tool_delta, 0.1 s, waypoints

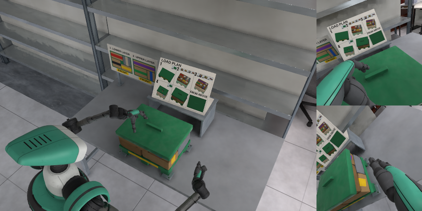R 112 1357 893, -71 28 65, 68 51 52, 30, tips 56 104 74, 27 145 95, 5 153 102, -17 145 98, -40 123 85. L -147 1288 1167, 33 94 -11, -53 8 -84, 96, tips 15 12 123, 24 -106 124, 6 -106 126, -10 -40 66, -21 -39 60. Base. Camera 1643, -2 70 72, 100 3 0

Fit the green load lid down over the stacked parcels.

done
